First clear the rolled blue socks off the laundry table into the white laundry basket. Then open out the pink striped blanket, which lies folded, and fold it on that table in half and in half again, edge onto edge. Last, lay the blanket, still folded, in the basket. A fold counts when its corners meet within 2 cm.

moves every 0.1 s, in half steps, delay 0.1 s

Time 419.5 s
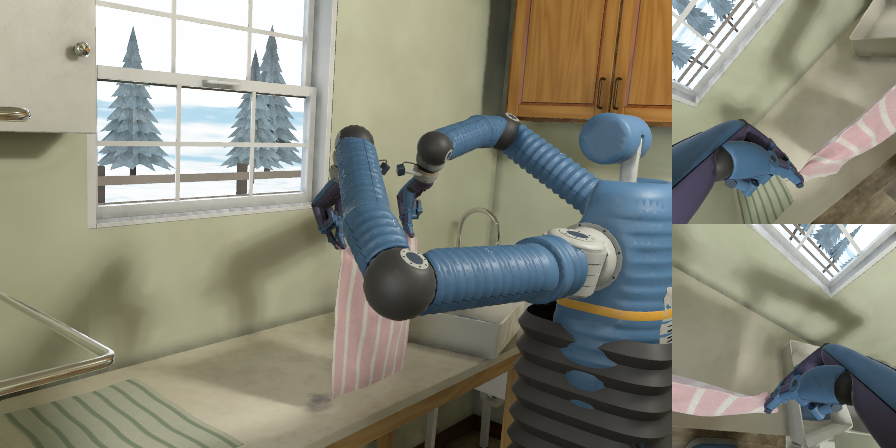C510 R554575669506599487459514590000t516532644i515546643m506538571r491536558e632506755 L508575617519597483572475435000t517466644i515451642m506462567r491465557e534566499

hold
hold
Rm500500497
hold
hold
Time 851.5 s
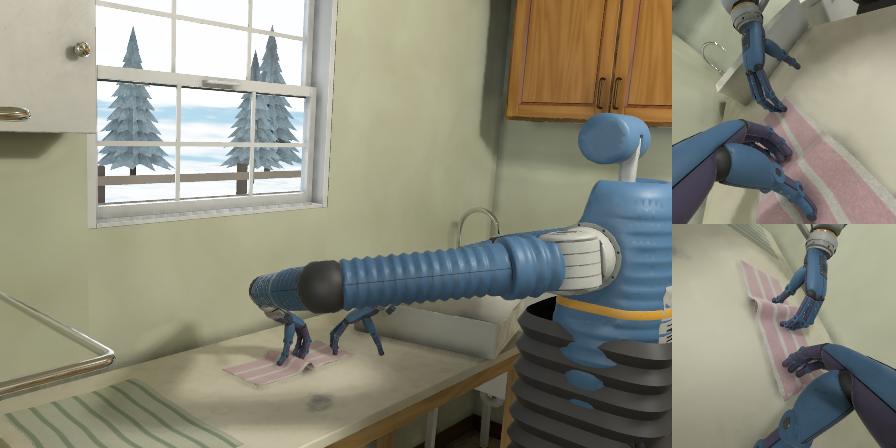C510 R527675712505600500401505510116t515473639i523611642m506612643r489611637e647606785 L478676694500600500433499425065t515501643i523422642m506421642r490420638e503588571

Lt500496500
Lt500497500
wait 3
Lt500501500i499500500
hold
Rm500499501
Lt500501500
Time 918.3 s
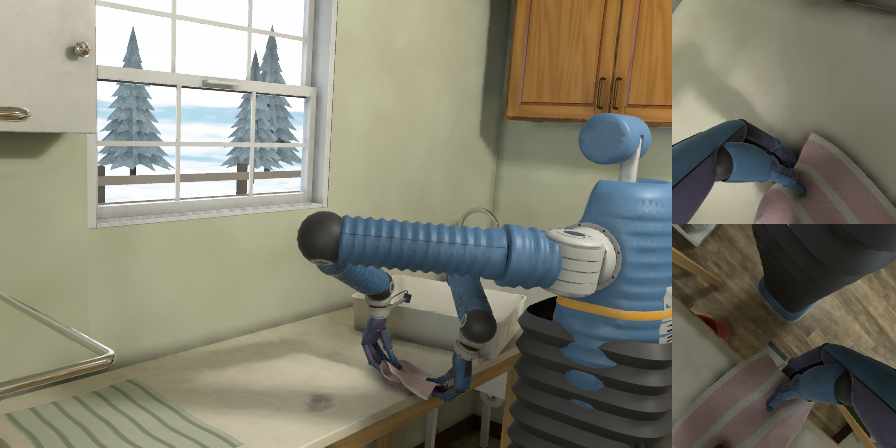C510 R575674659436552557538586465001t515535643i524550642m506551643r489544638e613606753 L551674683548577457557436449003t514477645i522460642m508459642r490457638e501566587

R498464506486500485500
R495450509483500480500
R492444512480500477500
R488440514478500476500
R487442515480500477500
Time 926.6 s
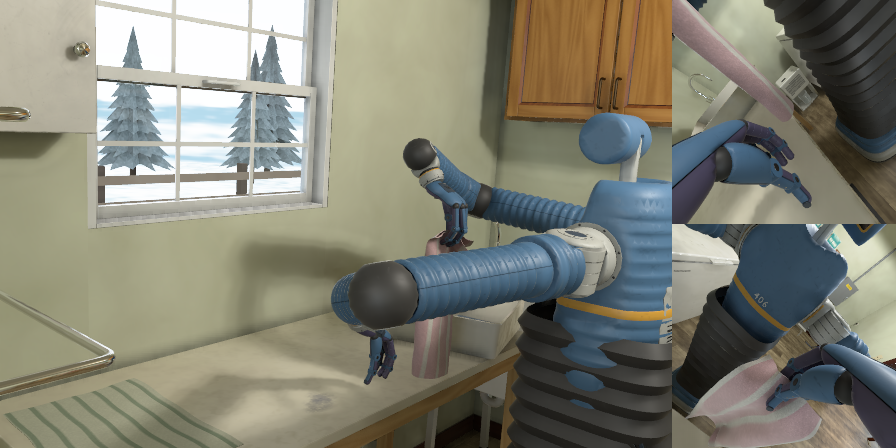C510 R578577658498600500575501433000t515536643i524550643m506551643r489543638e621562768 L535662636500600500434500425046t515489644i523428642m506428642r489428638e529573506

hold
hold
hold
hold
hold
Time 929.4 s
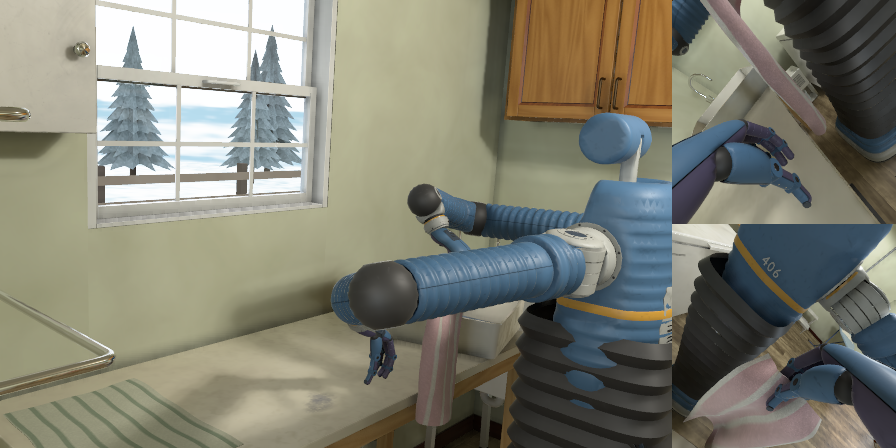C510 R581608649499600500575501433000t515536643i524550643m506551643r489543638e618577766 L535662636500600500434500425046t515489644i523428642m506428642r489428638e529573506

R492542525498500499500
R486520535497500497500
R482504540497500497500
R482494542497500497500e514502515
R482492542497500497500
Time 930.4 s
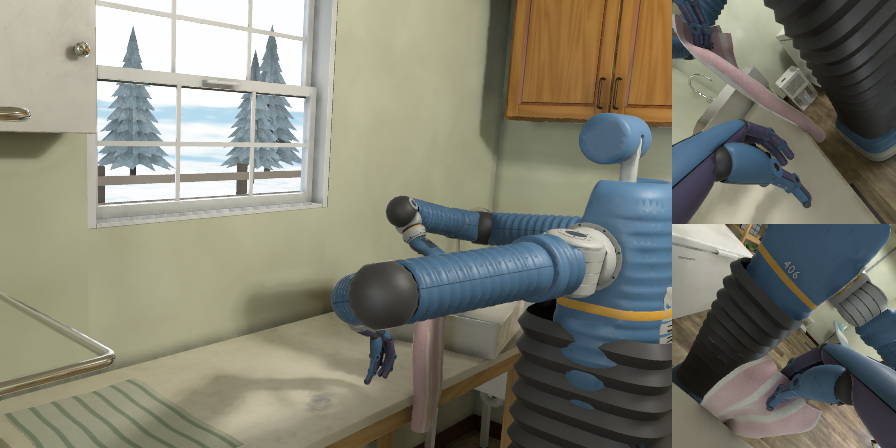C510 R571615667504600495574494433000t515536643i524550643m506551643r489543638e626585773 L535662636500600500434500425046t515489644i523428642m506428642r489428638e529573506

R463494540497500497500
R462494538498500496500
R462494538498500496500e492498493
R460494537497500497500e489496491
R462494538497500497500e488498490
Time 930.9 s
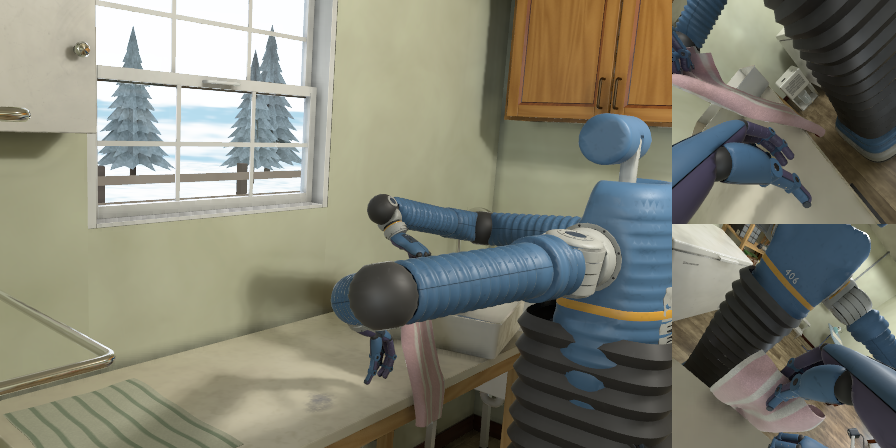C510 R561614677508599492574489434000t515536643i524550643m506551643r489543638e626585773 L535662636500600500434500425046t515489644i523428642m506428642r489428638e529573506

R462494538497500497500e485496487
R463496537497500497500e489482491
R466494534497500497500e487462491
R471494530e485466490
R484498518498500499500
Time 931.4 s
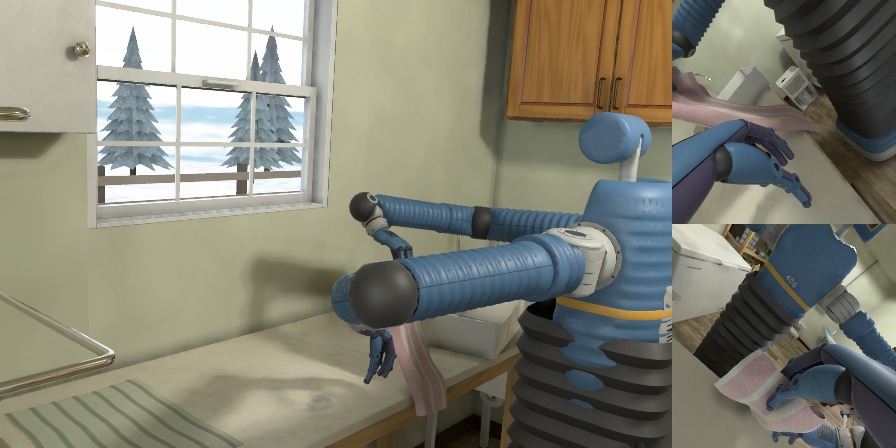C510 R550613686511599489574484434000t515536643i524550643m506551643r489543638e625581773 L535662636500600500434500425046t515489644i523428642m506428642r489428638e529573506

R498496506500500500500
hold
hold
hold
hold
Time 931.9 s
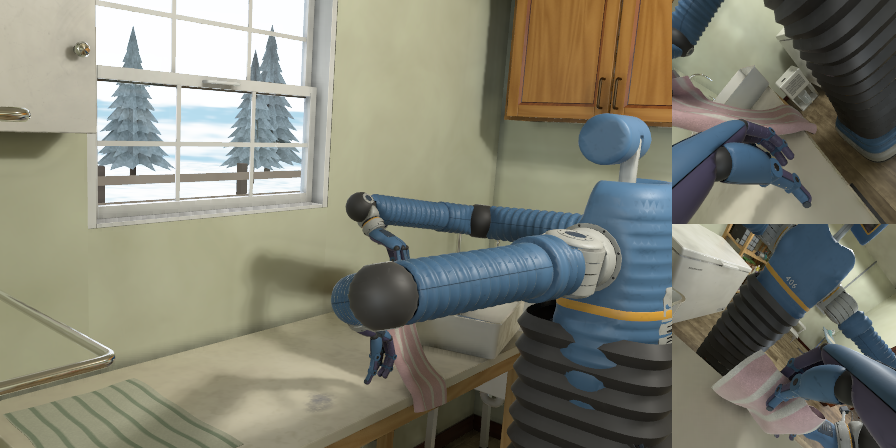C510 R549613688511599489574484434000t515536643i524550643m506551643r489543638e624579772 L535662636500600500434500425046t515489644i523428642m506428642r489428638e529573506

hold
hold
hold
hold
hold
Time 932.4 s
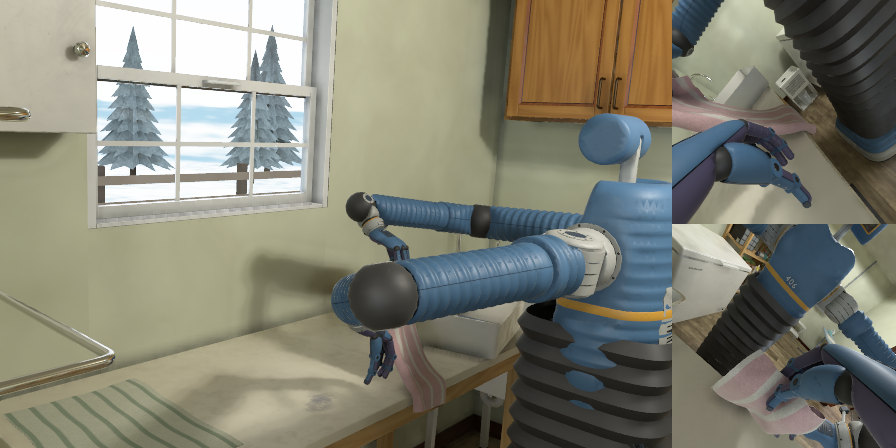C510 R549613688511599489574484434000t515536643i524550643m506551643r489543638e624579772 L535662636500600500434500425046t515489644i523428642m506428642r489428638e529573506

L503496500
hold
hold
hold
hold
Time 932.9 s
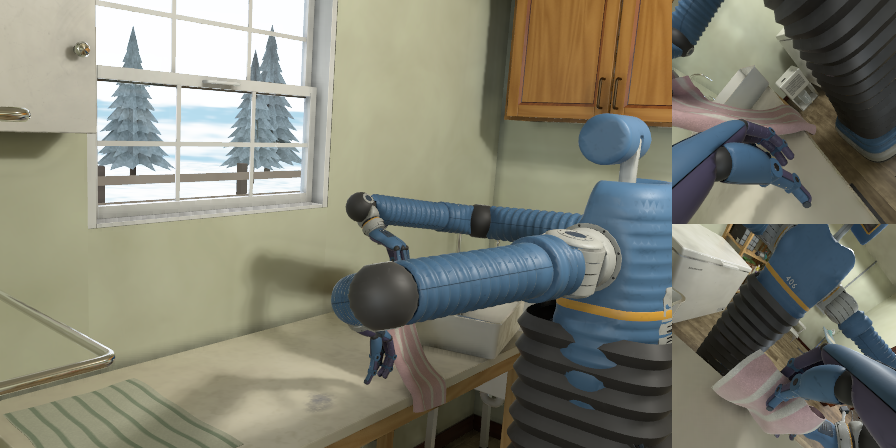C510 R549613688511599489574484434000t515536643i524550643m506551643r489543638e624579772 L535662636500600500434500425046t515489644i523428642m506428642r489428638e529573506

hold
R493514508
R486534517
R480544520e488520487
R481544518
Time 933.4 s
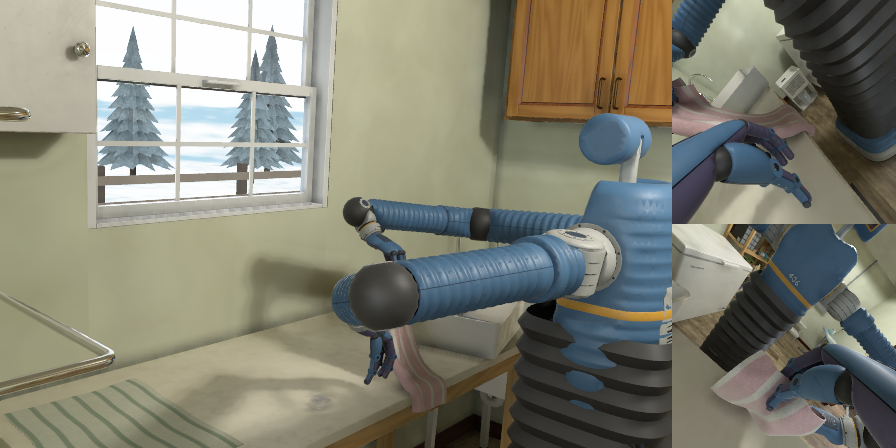C510 R546618690511599488574484434000t515536643i524550643m506551643r489543638e624582772 L535662636500600500434500425046t515489644i523428642m506428642r489428638e529573506

R490544512505500504500
R500544503508500509500
R511538494511500512500
R522532484514500515500e505498504
R534524473516500519500e508488509
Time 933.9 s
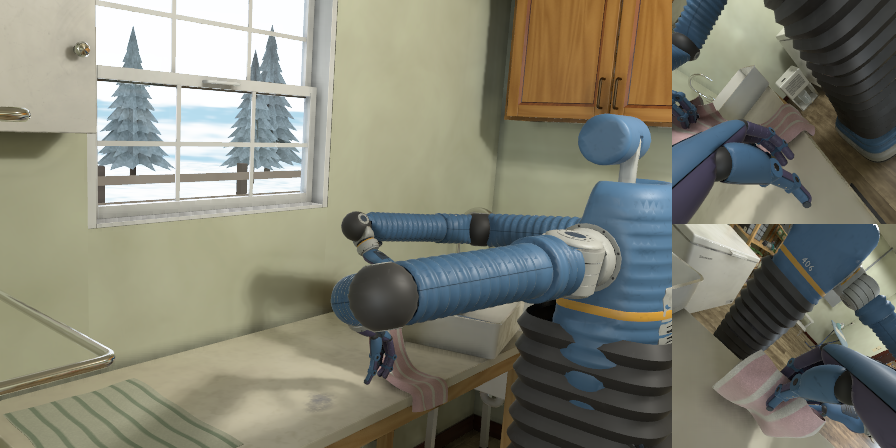C510 R544630692507600493574491434000t515536643i524550643m506551643r489543638e624586771 L535662636500600500434500425046t515489644i523428642m506428642r489428638e529573506

R541518464519500524500
R548520460519500524500
R549518458520500523500
R549522458520500523500e498484499
R551524457520500523500e494482495
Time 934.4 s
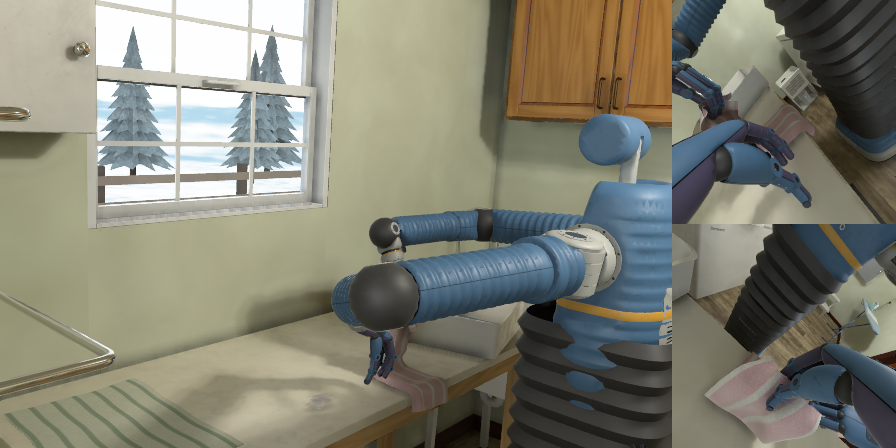C510 R554637683485598512573519435000t515536643i524550643m506551643r489543638e628583775 L535662636500600500434500425046t515489644i523428642m506428642r489428638e529574506

R549526458520500523500e491484492
R549532458520500523500e485490487
R548534460520500523500e480490483
R548538460520500523500e476492479
R546540463519500524500e473496474
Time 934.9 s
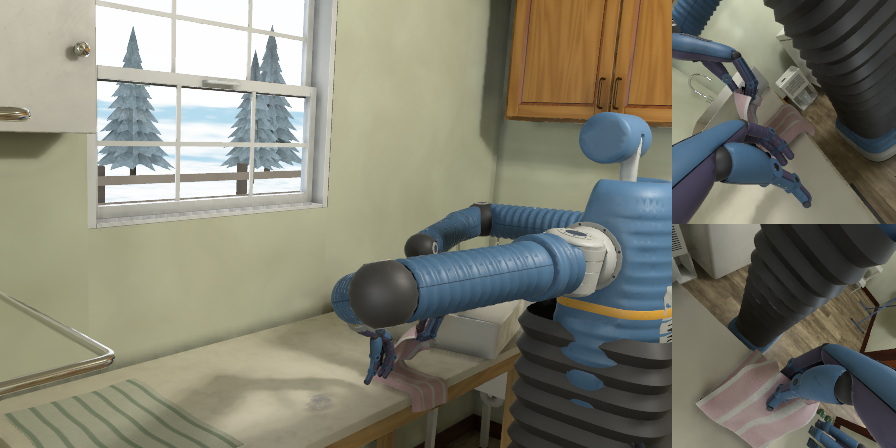C510 R565646673465589531566546441000t515536643i524550643m506550643r489543638e626578774 L535662636500600500434500425046t515489644i523428642m506428642r489428638e529573506

R543540463519500524500e466498466
R540542466520500523500e462498462
R537542469519500521500
R534544473517500520500
R529544475517500520500
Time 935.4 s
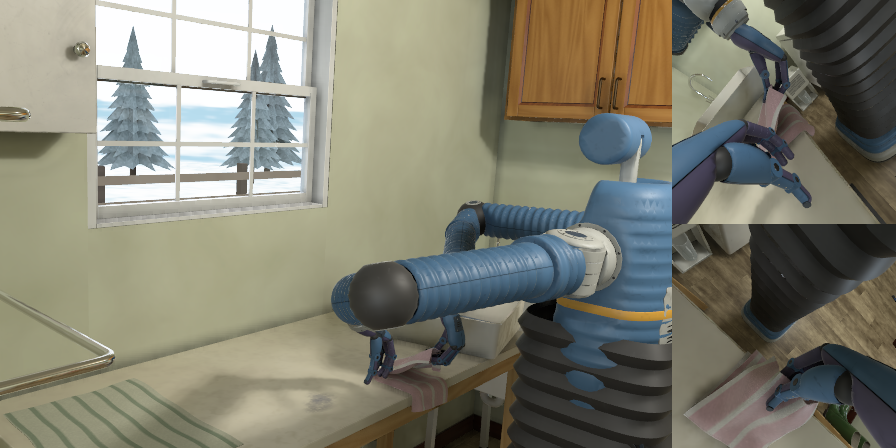C510 R574657665448572545553569451000t515535643i524550643m506550643r489543638e618576765 L535662636500600500434500425046t515489644i523428642m506428642r489428638e529573506

R525538480517500517500
R520530483512500513500
R513516491506500508500
hold
hold
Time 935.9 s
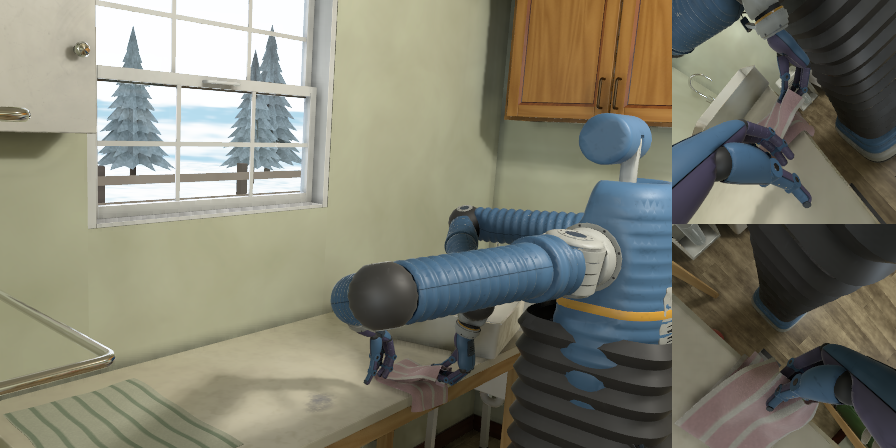C510 R578664661440560553544580459000t515535643i524550643m506550643r489543638e610579756 L535662636500600500434500425046t515489644i523428642m506428642r489428638e529573506

hold
hold
hold
hold
Re494488492
Re486458483
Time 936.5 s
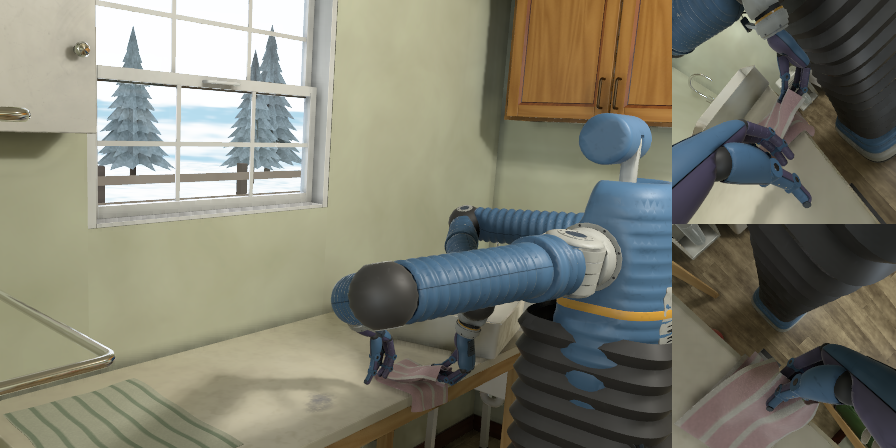C510 R578664661440561552545580459000t515535643i524550643m506550643r489543638e610579756 L535662636500600500434500425046t515489644i523428642m506428642r489428638e529573506

Re480432472
Re479422469
Re482424469
Re483426464
Re484430460
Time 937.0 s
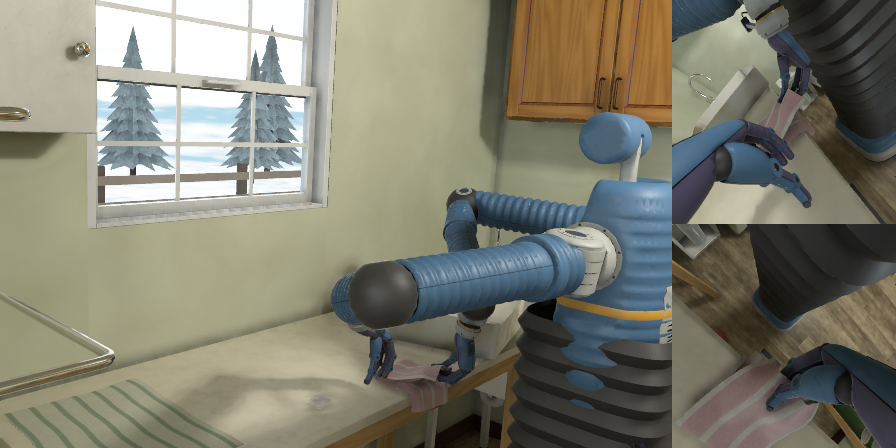C510 R578664661440560553544580459000t515535643i524550643m506550643r489543638e606562750 L535662636500600500434500425046t515489644i523428642m506428642r489428638e529572506

Re486428458
R502496501e489450464
hold
hold
hold
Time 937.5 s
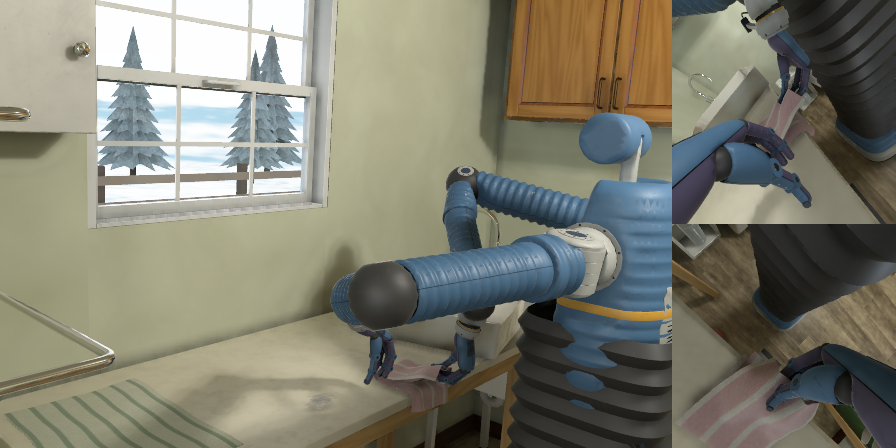C510 R578665661440560553544580459000t515535643i524550643m506550643r489543638e604548742 L535662636500600500434500425046t515489644i523428642m506428642r489428638e529573506

hold
hold
R505502497506500505500e489516491
R508506497511500512500e483532483
R511512494514500517500e477552472
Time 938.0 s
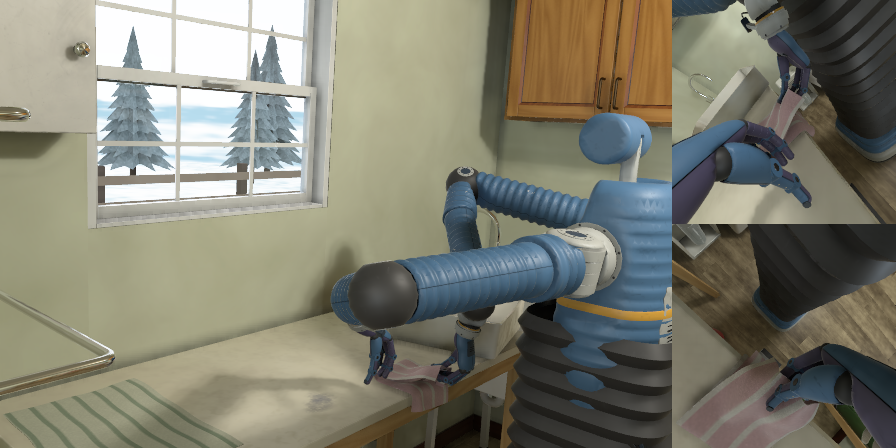C510 R578665661439559553544581460000t515535643i524550643m506550643r489543638e603549742 L535662636500600500434500425046t515489644i523428642m506428642r489428638e529573506

R509516492517500520500e474562469
R508522494519500521500e475576471
R507524495517502520500e480580475
R505520497515500516500e486570480
R506512500511500512500e492554485
